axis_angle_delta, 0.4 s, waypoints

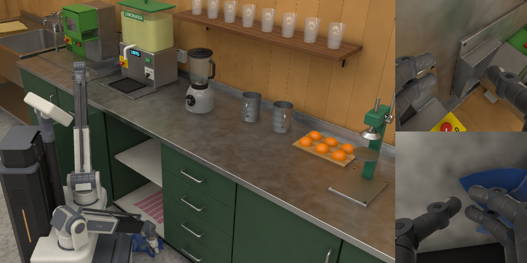R 416 229 43, 10 11 -99, -61 79 3, 5, tips 0 -8 143, 12 15 145, -12 11 146. L -43 848 1007, -11 82 -56, -56 42 72, 52, tips 0 36 145, 12 -34 147, -12 -34 146. Camera 629 -1809 2073, 2 87 -49, 100 -2 1

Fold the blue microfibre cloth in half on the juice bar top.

right position: -0.8 -0.3 3.5; rotation: -0.74 0.58 0.34 5.5; gripper: 3.4; thumb: 0.0 -1.8 0.2; index: 0.0 0.9 0.2; middle: 0.0 1.4 0.0
left position: 0.0 0.0 0.0; gripper: 5.3; thumb: 0.0 0.0 0.0; index: 0.0 0.0 -0.1; middle: 0.0 0.0 0.0
